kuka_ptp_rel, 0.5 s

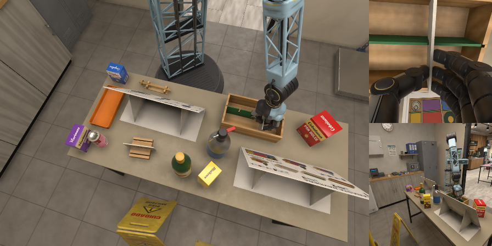R joints 9 65 11 94 -19 18 -32, 754 9 100, 7 7 -100, 70 71 10, 0, tips 0 -12 175, 30 9 177, 0 9 178, -30 9 178. Torso joints 735. Camera 937 -462 1003, -36 15 -92, 46 89 -4

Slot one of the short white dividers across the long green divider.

PTP_REL {A1 -0.29, A2 2.34, A3 -0.43, A4 -1.50, A5 -0.19, A6 -0.88, A7 0.00}
